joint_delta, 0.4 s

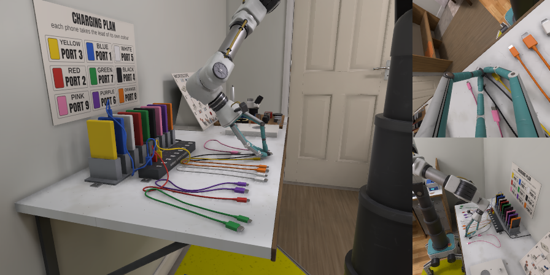R joints 68 36 -122 94 94 -81 36, 295 -282 25, -61 -27 -74, 68 29 -67, 7, tips 0 -4 199, 14 5 202, -11 4 200. Torso joints 520. Base. Camera 214 562 286, 30 -92 -25, -95 -30 -2

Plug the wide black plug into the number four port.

R517502493513510498504493t500500500i491499498m509499497 T499 B500500500
